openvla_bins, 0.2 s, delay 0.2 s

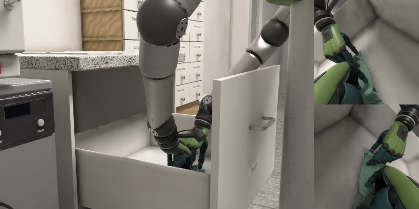R 126 209 1116, -4 98 20, -61 14 -78, 29, tips 15 16 124, 15 77 125, 6 43 74, -10 40 66, -21 39 60. L 73 226 1001, 1 99 17, -46 15 -87, 28, tips 15 -17 124, 15 -77 125, 6 -43 74, -10 -40 66, -21 -39 60. Camera 923, 0 -99 -17

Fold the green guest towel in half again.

123 112 125 128 125 127 77 128 128 128 128 128 128 128 128 128 128 128 128 128 128 128 123 106 120 129 129 128 76 128 128 128 128 128 128 128 128 128 128 128 128 128 128 128
